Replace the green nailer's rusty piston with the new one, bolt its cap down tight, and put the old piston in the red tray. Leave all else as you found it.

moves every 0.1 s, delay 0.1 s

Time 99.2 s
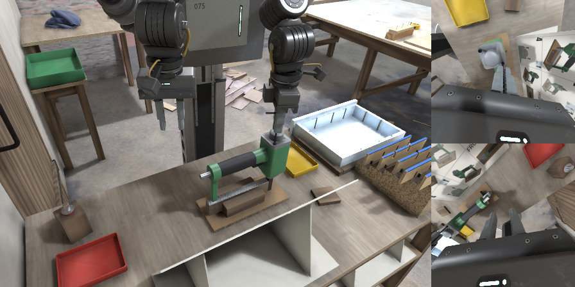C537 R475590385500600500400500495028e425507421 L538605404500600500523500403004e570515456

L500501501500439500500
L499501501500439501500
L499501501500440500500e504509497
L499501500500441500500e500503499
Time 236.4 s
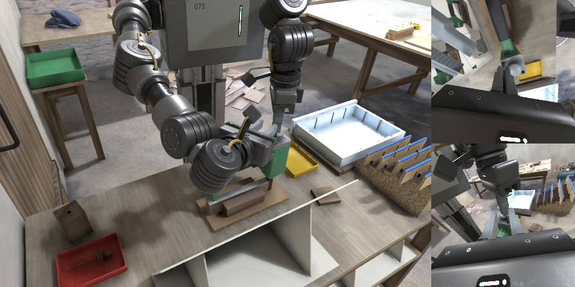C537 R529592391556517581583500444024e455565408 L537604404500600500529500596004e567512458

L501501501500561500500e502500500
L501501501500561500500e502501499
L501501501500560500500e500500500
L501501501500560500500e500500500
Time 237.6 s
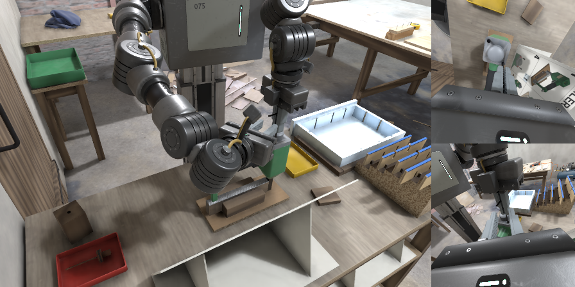C537 R529592391556517581583500444024e455565408 L538604404500600500529500404004e568512458

L500501500500559500500e498501500
L500501500500548500500
L500500500501535500500
L500498501501520500500
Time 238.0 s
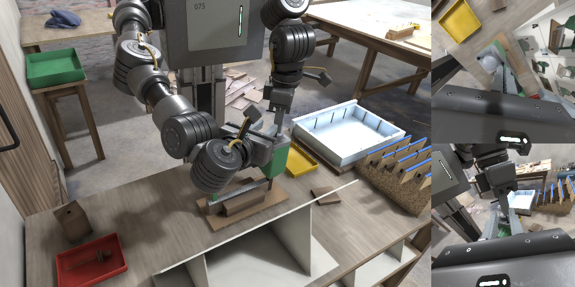C537 R529592391556517581583500444024e455565408 L538604403500600500457500410004e567511458

L500495501500504500500
L501495501500477500500
L501496502500452500500
L500499501500440500500
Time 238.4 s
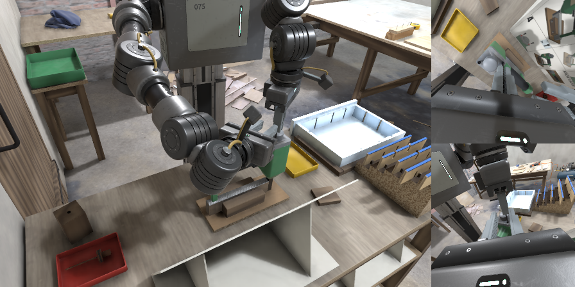C537 R529592391556517581583500444024e455565408 L538603404500600500466500406004e568512458

L500500500500437500500
L500500500500437500500
L500500501500437500500
L499499501500437500500
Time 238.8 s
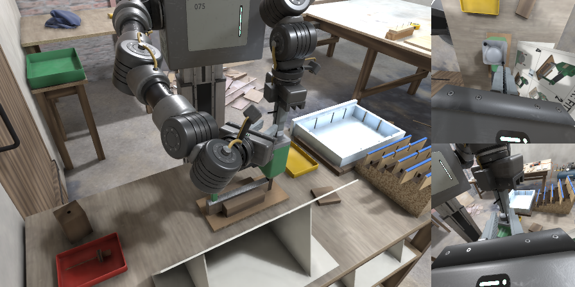C537 R529592391556517581583500444024e455565408 L538603404500600500551500414004e572517456

L499499501501437500500e501506497
L498500501501437500500e499503498
L498500500500437499500e498499500
L498500500500436499500e499499501
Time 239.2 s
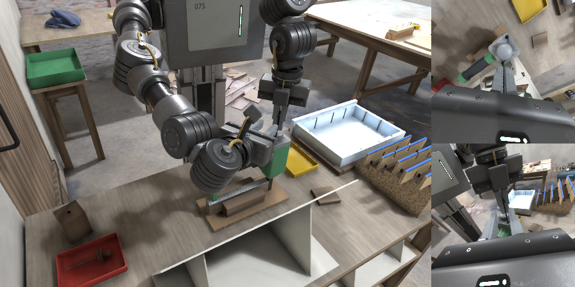C537 R529592391556517581583500444024e455565408 L538603404499600500599501484004e572519455

L499500500500436500500e499500500
L499500500500437500500e501502500
L500500500500436500500e500500500
L500500500500437500500e499499500
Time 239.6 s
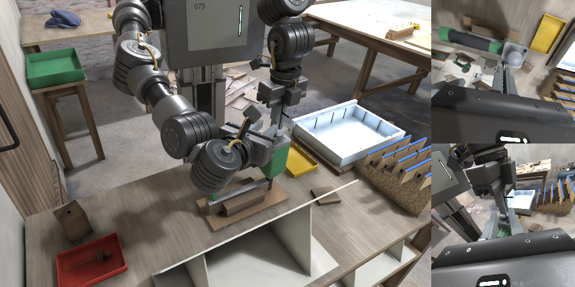C537 R529592391556517581583500444024e455565408 L537603404500600500574500567004e572519455

L500500500500437500500e499501499
L500500499500437500500e499500500
L500500499500437500500e499500500
L500500499500437500500e499501499
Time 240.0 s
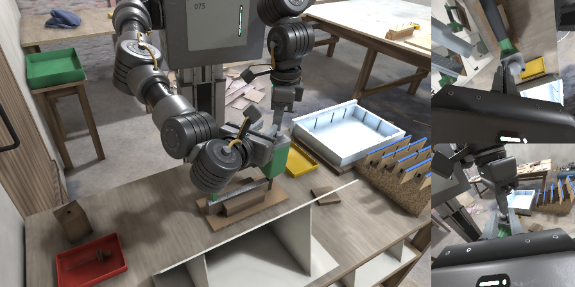C537 R529592391556517581583500444024e455565408 L537603404500600500495500600004e572519454

L500500500500436500500e500502499
L501500500500436500500e500500500
L501500500500436500500e499498501
L501499500500437500500e500500500
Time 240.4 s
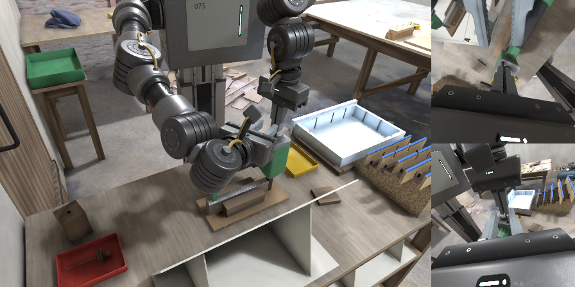C537 R529592391556517581583500444024e455565408 L538603403500600500419500559004e572520454

L500499500500441500500
L500501500500461500500
L500503500500484500500
L500504500
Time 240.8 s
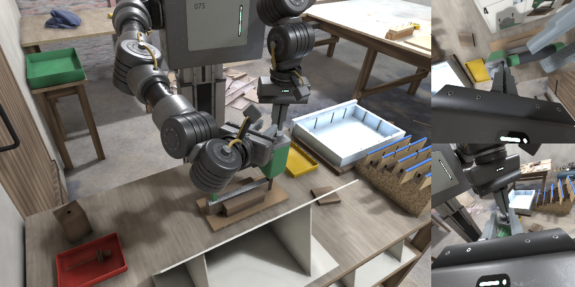C537 R529592391556517581583500444024e455565408 L538603403501600500400501496004e572522453

L499504501
L499503501500500500500
hold
hold
